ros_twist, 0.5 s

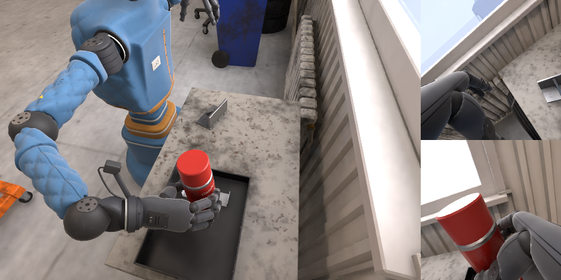R 535 -598 994, 31 78 -54, 95 -30 12, 57, tips 16 7 124, 27 80 125, 6 81 124, -16 80 121. L 365 -27 1109, 0 0 -100, -100 0 0, 96, tips 17 13 122, 29 -106 123, 6 -107 125, -18 -107 121. Camera 627 -788 1439, -19 59 -79, 97 26 -5

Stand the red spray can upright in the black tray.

right_twist: {linear: {x: -0.021, y: -0.027, z: -0.033}, angular: {x: 0.23, y: 0.14, z: -0.24}}
right_gripper: {position: 0.042}
right_thumb: {thumb_x: 0.000, thumb_y: 0.000, thumb_z: 0.000}
right_index: {index_x: 0.000, index_y: 0.000, index_z: 0.000}
right_middle: {middle_x: 0.000, middle_y: 0.000, middle_z: 0.000}
right_ring: {ring_x: 0.000, ring_y: 0.000, ring_z: 0.000}
left_twist: {linear: {x: 0.000, y: 0.000, z: 0.000}, angular: {x: 0.00, y: 0.00, z: 0.00}}
left_gripper: {position: 0.096}
left_thumb: {thumb_x: 0.000, thumb_y: 0.000, thumb_z: 0.000}
left_index: {index_x: 0.000, index_y: 0.000, index_z: 0.000}
left_middle: {middle_x: 0.000, middle_y: 0.000, middle_z: 0.000}
left_ring: {ring_x: 0.000, ring_y: 0.000, ring_z: 0.000}
